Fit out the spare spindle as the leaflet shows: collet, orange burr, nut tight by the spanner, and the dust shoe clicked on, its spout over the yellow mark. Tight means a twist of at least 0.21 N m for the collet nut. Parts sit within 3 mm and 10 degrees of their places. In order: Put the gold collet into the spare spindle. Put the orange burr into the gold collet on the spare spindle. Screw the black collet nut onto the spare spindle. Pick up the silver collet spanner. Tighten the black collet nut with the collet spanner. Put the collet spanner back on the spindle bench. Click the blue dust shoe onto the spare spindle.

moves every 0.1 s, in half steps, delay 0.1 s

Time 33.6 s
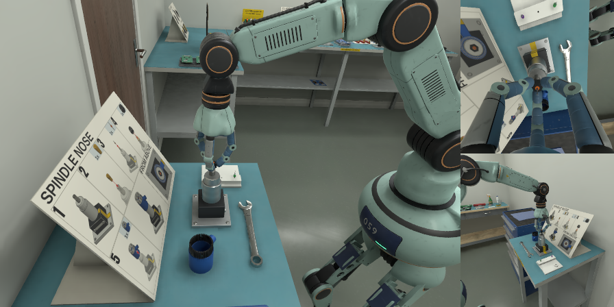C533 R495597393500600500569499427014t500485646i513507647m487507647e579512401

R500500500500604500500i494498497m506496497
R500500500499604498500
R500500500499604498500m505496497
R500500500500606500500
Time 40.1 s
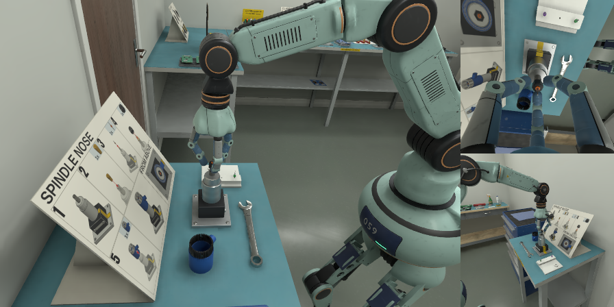C533 R495597393500600499596500473023t500480646i517510647m483510647e579513401

Rt500505500i495497500m504497500
Rt500505500i500499500m499500500
Rt500501499i497498498m503498498
Rt500504497i493496495m507496496
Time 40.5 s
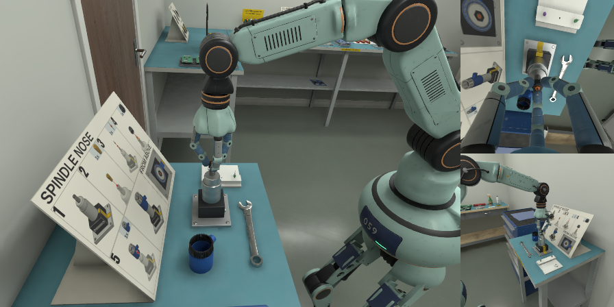C533 R495597393500600499596500473015t500486647i514508648m486508647e579513401

Ri493496496
R500500500500508500500
R500500500500544500500
R501500502500584500500
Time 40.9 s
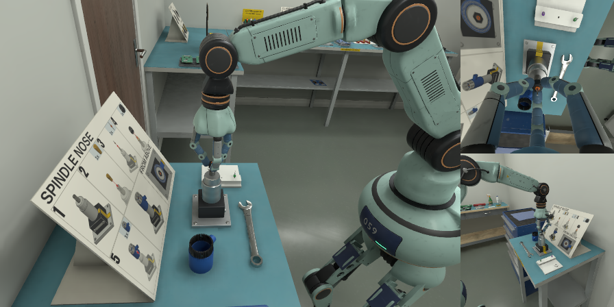C533 R495597393500600499594499467013t500486646i513507646m488508646e579513401

R501500502500602500500
R500500500499606498500
R500500500499606498500
R501500502499606498500
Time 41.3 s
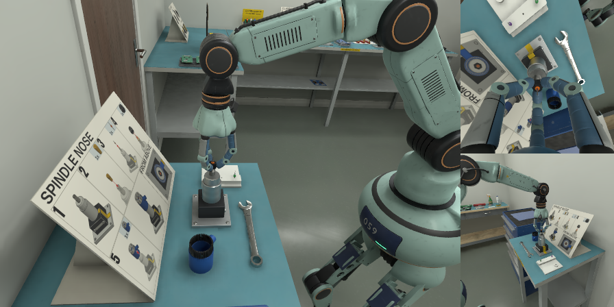C533 R495597393500600499545499411013t500486646i513507646m488507646e579512401

R500500500500608500500
R500500500500606500500
R500498500499606498500
R500500500499604498500
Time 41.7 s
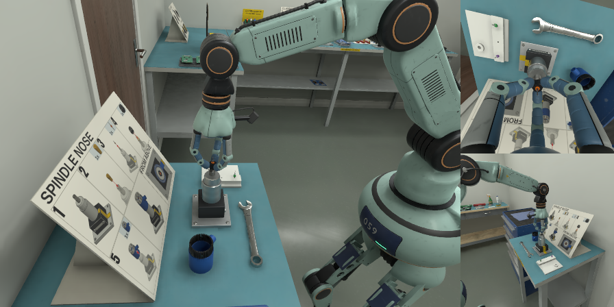C533 R495597393500600500466500406013t500486646i513507646m488507646e580512401

R500500500500604500500
R502498499500606500500
R502500499499606498500
R500500500497606499500i493498498m505497498
